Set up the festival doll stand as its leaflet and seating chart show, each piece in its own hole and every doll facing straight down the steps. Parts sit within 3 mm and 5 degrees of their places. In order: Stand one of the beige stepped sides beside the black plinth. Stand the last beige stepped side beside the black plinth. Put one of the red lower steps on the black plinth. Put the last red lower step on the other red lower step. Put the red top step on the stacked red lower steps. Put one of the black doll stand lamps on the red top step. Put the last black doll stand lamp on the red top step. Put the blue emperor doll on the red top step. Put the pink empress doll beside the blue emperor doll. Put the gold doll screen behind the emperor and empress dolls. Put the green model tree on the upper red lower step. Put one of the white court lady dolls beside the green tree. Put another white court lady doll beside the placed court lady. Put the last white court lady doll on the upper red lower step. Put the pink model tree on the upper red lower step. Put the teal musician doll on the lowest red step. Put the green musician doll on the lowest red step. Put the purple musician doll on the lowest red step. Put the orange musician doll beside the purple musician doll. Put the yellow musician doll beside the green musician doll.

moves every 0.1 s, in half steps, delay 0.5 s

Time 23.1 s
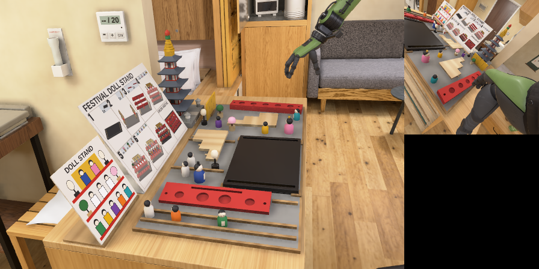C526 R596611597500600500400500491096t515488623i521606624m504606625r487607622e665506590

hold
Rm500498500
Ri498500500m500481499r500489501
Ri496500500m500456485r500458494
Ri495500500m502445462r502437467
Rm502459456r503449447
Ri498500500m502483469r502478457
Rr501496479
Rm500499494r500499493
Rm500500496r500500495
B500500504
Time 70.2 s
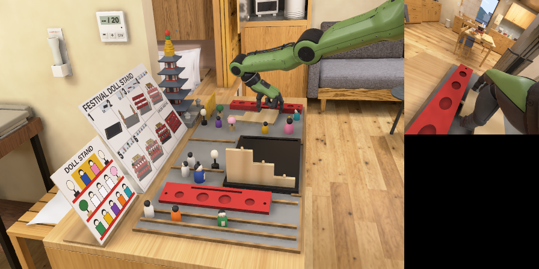C526 R560637578506599515593500462046t515505624i515587625m506545563r490542556e584566535

R501454498e498452499
R501462498e498450499
R501476498e498462499
R498490499
hold
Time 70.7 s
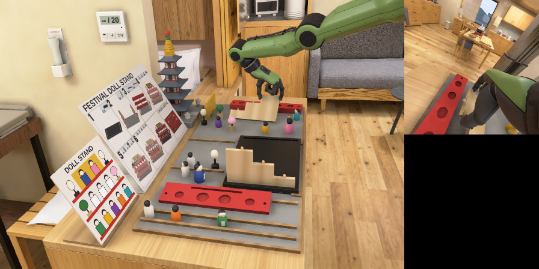C526 R561623578507599515593499462042t515508625i515584625m506545563r490542556e585554535

hold
hold
hold
R500502500502500501500
R500506500
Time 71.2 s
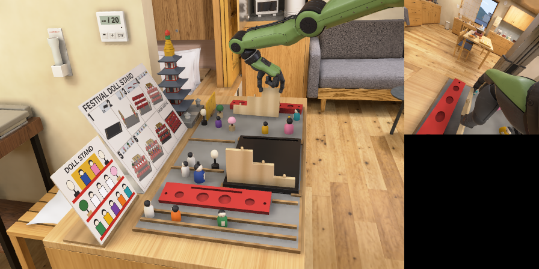C526 R561618578506599515593500462041t515509625i515584625m506545563r490542556e584547534

hold
hold
R498500492492500502500
R495498482485500504500
R490496472486500503500
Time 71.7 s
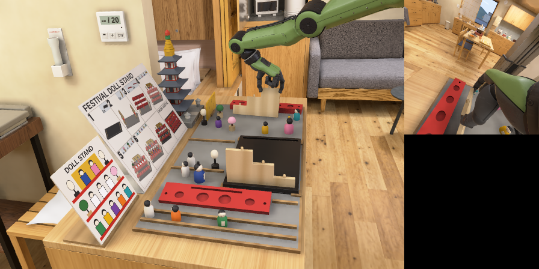C526 R561618578506599516593501462041t515509625i515584625m506545563r490542556e584548534

R488498468491500499500
R490500472
R494500481
R497500491498500499500
hold
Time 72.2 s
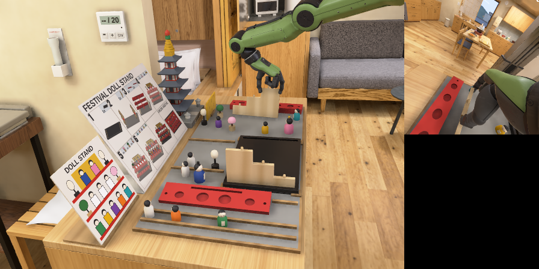C526 R560618575504600509593500462042t516508625i516584625m506545563r490542556e582543535

hold
hold
hold
Rt500507500i500493500
Rt500501500i500499500
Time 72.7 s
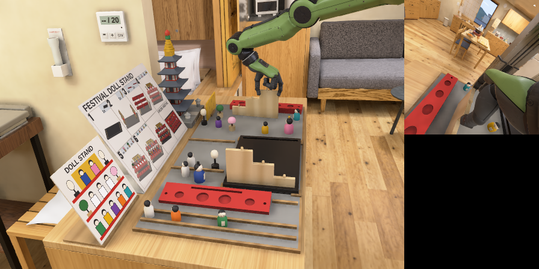C526 R558618570505600506593498462042t515508625i515584625m506545563r490542556e579540533

Rt500499500i500501500
Rt500499500i500501500
Rt500498500i500502500
Rt500494500i500508500m500499503r500499502
Rt500493500i500509500m500500506r500499505
Ri500506500m500500506r500499506
Rt500499500i500501500m500500506r500499506
Rt500502500i500499500m500499505r500499505
Rm500499504
Rt500501500i500499500r500500502
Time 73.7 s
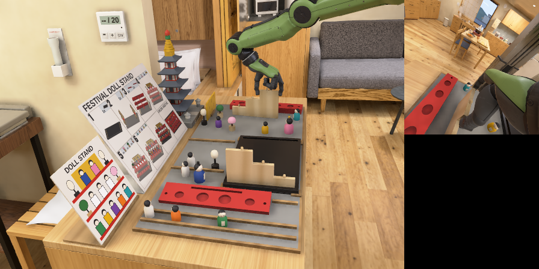C526 R558618570505600506593498462053t515500624i515593625m506544565r490542557e579539533

hold
Rm500500501
hold
hold
R501498503502502501500
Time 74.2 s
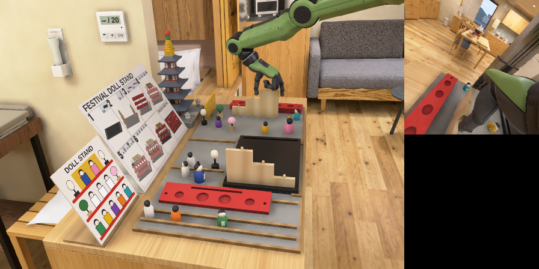C526 R558618570505600506593498462055t515499624i515595625m506543574r490540566e579540533

R499496504
R499496504
hold
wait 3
Rt500505500i500495500
hold
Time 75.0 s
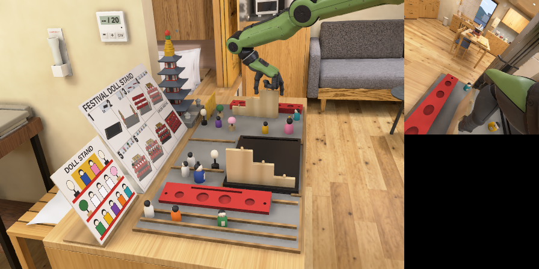C526 R558617571505600507592498461055t515499624i515595625m506543574r490540566e579539533

Ri500495500
R500500500t500504500i500495500
Rt500504500i500494500
Rt500501500i500499500
Rt500505500i500494500m500500499
Rt500511500i500489500m500500497r500500497
Rt500515500i501484500
Rm500500497r500500497
Rt501516500i501484500m500500497r500500497
R500492500498500499500m500500497
R499476502494500498500m500500497r500500497
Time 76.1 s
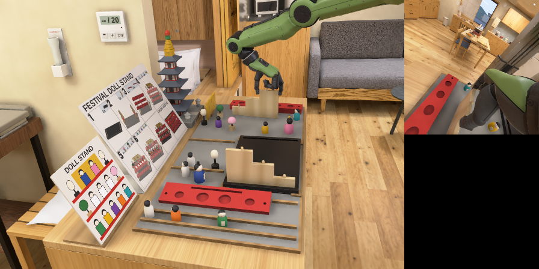C526 R558618571505600507592498461046t515505624i515588625m506543574r490540566e579539533

R499472502m500500497r500501497
R500482500496502499500
Rm500500497r500501498
R500498500500500500500
Rm500501498r500501498
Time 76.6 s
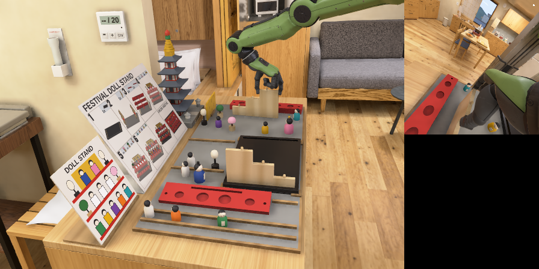C526 R558617571505600506592497461045t515505625i515587625m506543569r490540561e579539533

hold
hold
Rt500516499m500501499r500501499
hold
hold
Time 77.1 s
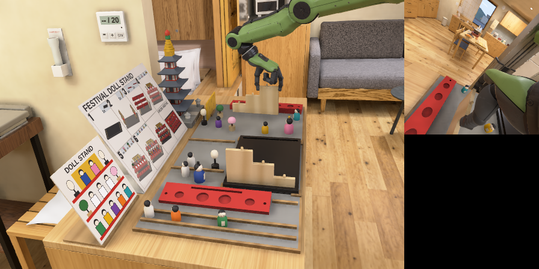C526 R558613571505600504592496461045t515505625i515587625m506544564r490542557e579537534

R501500498
hold
hold
hold
R500494500
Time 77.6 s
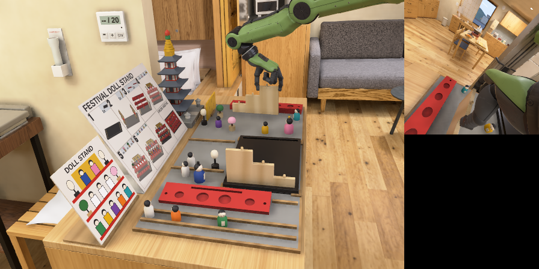C526 R558613571506600504592496461046t515506624i515587626m506545563r490543555e579537534

R500480500e500480500
R500464500e500462500
R501454498e500450500
R502458497e500456500
R501468498e499472502
hold
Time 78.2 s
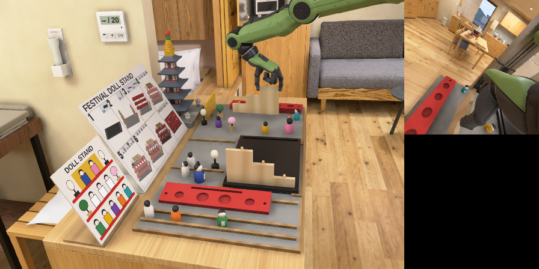C526 R558613571506600503592496461046t515506624i515587626m506545563r490543555e579537534

hold
hold
hold
hold
R488490504498494506500
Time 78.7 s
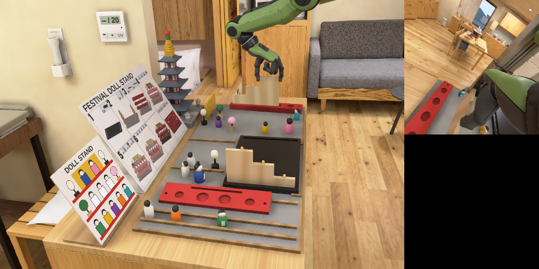C526 R558604571506600504592496461046t515506624i515587626m506545563r490543555e579527534

R473482511498486511500
R455484520498470518500
R444492525497456525500
R440492524498448528500
R441490522499446526500
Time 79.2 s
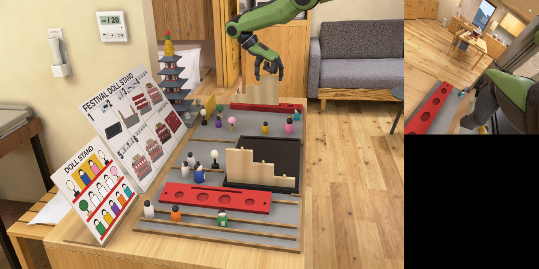C526 R558603571506600503592496461046t515506624i515587626m506545563r490543555e579527534

R444486515500444524500
R444482510501444523500
R449480504504442519500
R452480499505442518500
R455478491504442515500
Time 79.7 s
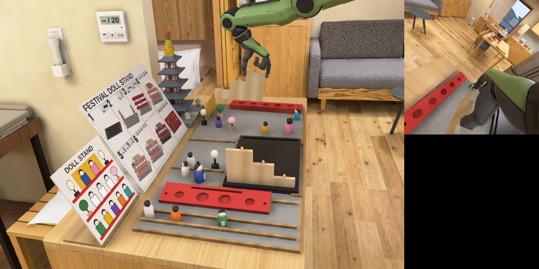C526 R545600577486599499599514494046t515506624i515587626m506545563r490543555e581532534

R455476484505442513500
R463478477506442512500
R466482472507440507500
R472484466507440505500
R474488460508440503500
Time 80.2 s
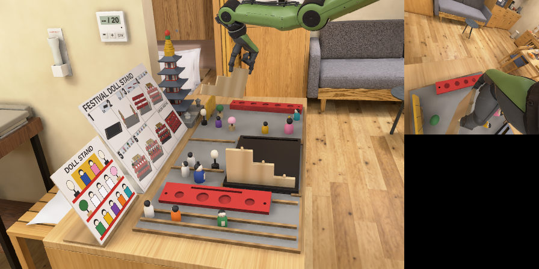C526 R530595577472595489582530548046t515506624i515587626m506545563r490543555e586543532

R479492456509440501500
R483496454507440500500
R488498450508440498500
R491502446509442497500
R495506443509442497500
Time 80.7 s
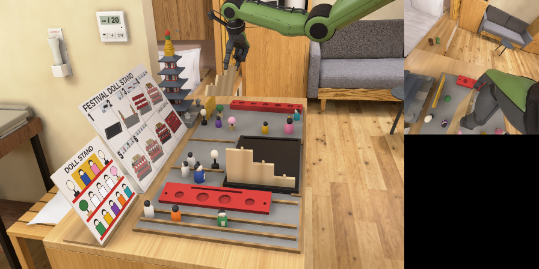C526 R523591571474594480549531582046t515506624i515587626m506545563r490543555e590550530

R499508441509442494500
R504510437510440492500
R509512438510440492500
R510514439512442494500
R513514439511442491500
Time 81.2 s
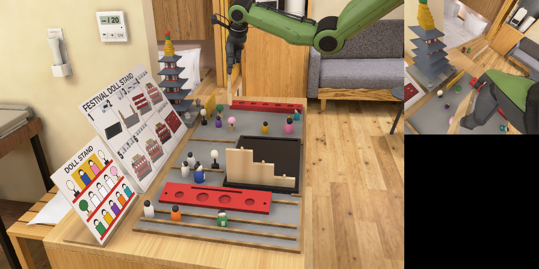C526 R520591557488597478495522597046t515506624i515587626m506545563r490543555e597561525

R517518436511442491500
R521520434511442491500
R524520437513442492500
R527516439515442493500
R527516443515444493500
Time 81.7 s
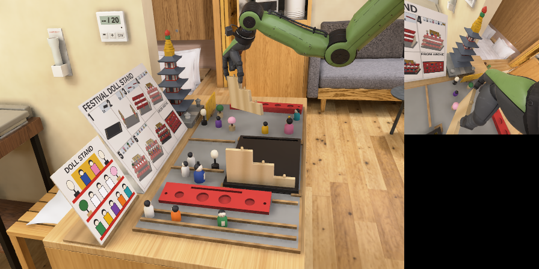C526 R524594542505599487447514583046t515506624i515587626m506545563r490543555e603569519

R525514447515448493500
R519512458511458495500
R514508469509470497500
R508504481504484498500
R503502492501494498500
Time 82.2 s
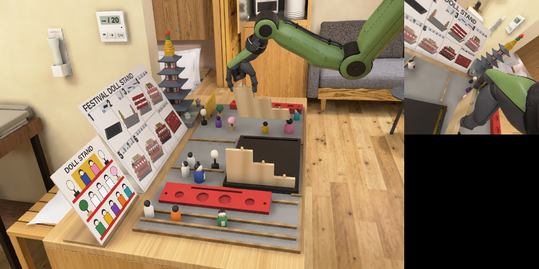C526 R531599528515599505413511548046t515506624i515587626m506545563r490543555e612577511

hold
hold
hold
hold
R500504500e500506500
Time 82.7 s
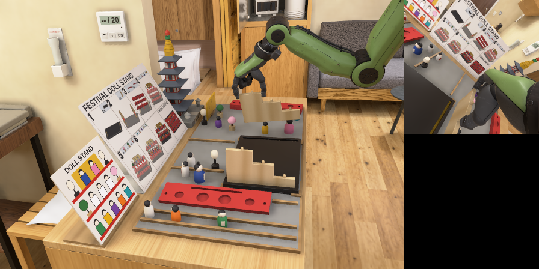C526 R534600521515598515404510527046t515506624i515587626m506545563r490543555e617580507

R500516500e500520500
R500534500e500536500
R500542500e500544500
R500542500e498544499
R500528500e498532499
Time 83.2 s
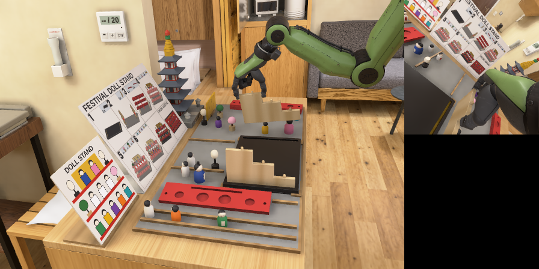C526 R534601521515598515404511527046t515506624i515587626m506545563r490543555e617581507

hold
hold
hold
hold
hold
